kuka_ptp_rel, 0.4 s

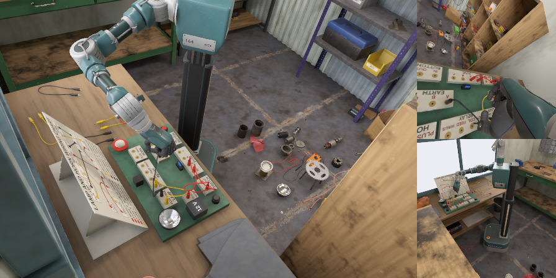R joints 65 35 -71 89 94 -63 -56, 545 -5 919, 14 3 -99, -14 99 1, 14, tips 17 27 106, 17 68 108, 6 44 75, -10 40 66, -22 39 59. Torso joints 720. Base. Camera 1211 182 1791, -67 -3 -74, -19 97 14

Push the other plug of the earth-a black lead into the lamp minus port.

PTP_REL {A1 -2.80, A2 -4.42, A3 -0.39, A4 -11.31, A5 1.99, A6 -1.42, A7 -4.07}
GRIP(13.7)
